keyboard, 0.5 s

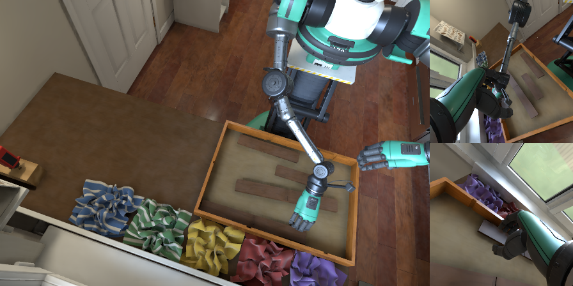R 388 949 206, -2 100 -8, -30 -8 -95, 41, tips 15 19 124, 21 75 125, 4 74 125, -12 75 122, -28 77 109. L 526 671 315, 0 100 0, 95 0 -30, 71, tips 15 -4 124, 21 -90 125, 4 -89 125, -12 -89 121, -27 -90 109. Base. Camera 1764, 6 88 47, 100 -7 0

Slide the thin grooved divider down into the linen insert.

R> z4 thumb 55 59 -30 index 5 62 -22 middle 0 63 -9 ring -3 46 -6 little -7 20 -5
